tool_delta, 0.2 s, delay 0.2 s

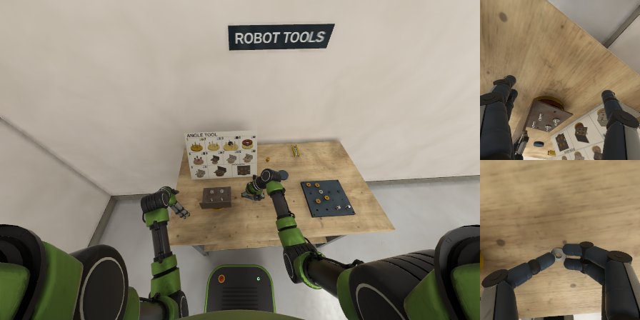R 75 863 399, 0 100 0, 100 0 3, 10, tips 0 -15 128, 12 12 130, -12 12 130. L -305 790 339, 22 97 13, -50 0 86, 126, tips 0 75 145, 12 -74 147, -12 -74 147. Base. Head 0 52. Camera 887, 0 78 62, 100 0 0

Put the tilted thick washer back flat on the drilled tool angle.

R500500498500500500490t500502499i500499499m500498499 L500500500 B500500500 E500500
